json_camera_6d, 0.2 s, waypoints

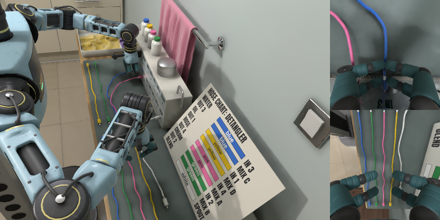R -100 147 816, -10 71 69, 94 -17 31, 24, tips 19 -20 109, 19 20 109, -19 20 109, -19 -20 109. L -171 -186 1271, -7 70 71, -34 -68 65, 0, tips 19 7 110, 19 -8 110, -19 -13 108, -19 11 108. Base. Camera 1590, 10 -71 -69
{"right": {"position": [-0.100, 0.147, 0.816], "rotation": [-0.339, -0.681, 0.649, 0.935, -0.169, 0.311], "gripper": 0.024, "thumb": [0.019, -0.020, 0.109], "index": [0.019, 0.020, 0.109], "middle": [-0.019, 0.020, 0.109], "ring": [-0.019, -0.020, 0.109]}, "left": {"position": [-0.171, -0.186, 1.271], "rotation": [-0.938, 0.197, -0.287, -0.341, -0.682, 0.647], "gripper": 0.000, "thumb": [0.019, 0.007, 0.110], "index": [0.019, -0.008, 0.110], "middle": [-0.019, -0.013, 0.108], "ring": [-0.019, 0.011, 0.108]}, "base": [0.000, 0.000, 0.000]}

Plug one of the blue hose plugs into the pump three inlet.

{"right": {"position": [-0.099, 0.147, 0.817], "rotation": [-0.339, -0.681, 0.649, 0.935, -0.168, 0.312], "gripper": 0.024, "thumb": [0.019, -0.020, 0.109], "index": [0.019, 0.021, 0.109], "middle": [-0.019, 0.021, 0.109], "ring": [-0.019, -0.021, 0.109]}, "left": {"position": [-0.169, -0.186, 1.271], "rotation": [-0.938, 0.196, -0.286, -0.340, -0.682, 0.648], "gripper": 0.000, "thumb": [0.019, 0.001, 0.106], "index": [0.019, 0.000, 0.104], "middle": [-0.019, -0.007, 0.105], "ring": [-0.019, 0.006, 0.104]}, "base": [0.000, 0.000, -0.001]}
